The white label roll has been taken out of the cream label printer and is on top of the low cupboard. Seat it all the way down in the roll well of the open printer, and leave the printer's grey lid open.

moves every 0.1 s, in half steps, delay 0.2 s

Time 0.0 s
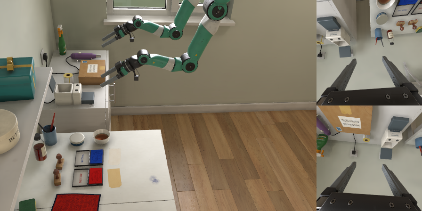C535 R428713711416554490512500401080e539694725 L440720612416554490512500401080e552694626

hold
B500500502
B500499508
B501497517
B502495526
B502494534
B502493541
B503492549
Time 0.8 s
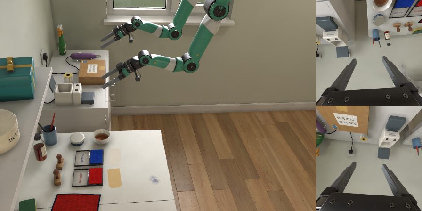C535 R426713704417554485518500402080e535694724 L443720606417554485518500402080e555694626

B504491556
B504490562
B504489568
B504488573
B505487578
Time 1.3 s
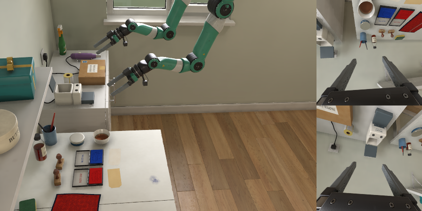C535 R421713680421554469536500407080e523694720 L457720587421554469536500407080e563694629

B505487581
B505486584
B506486585
B506486586
B506486587
